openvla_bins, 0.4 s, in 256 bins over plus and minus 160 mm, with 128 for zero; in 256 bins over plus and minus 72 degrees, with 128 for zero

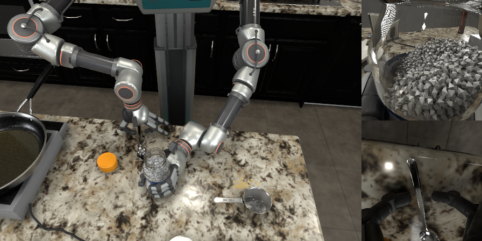R -151 48 983, 5 67 74, 99 -11 3, 28, tips 0 -24 129, 23 103 129, 0 22 130, -23 98 133. L -92 199 777, -59 65 -48, -81 -44 40, 23, tips 0 28 143, 23 -12 142, 0 -13 144, -23 -18 144. Base. Camera 757, 0 -68 -73

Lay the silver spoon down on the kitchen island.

126 117 114 128 126 126 56 128 127 128 128 128 128 128 128 128 128 128 128 128 128 128 128 128 128 16 128 128 128 128 128 128 128 128 128 128 128 128 128 128 128
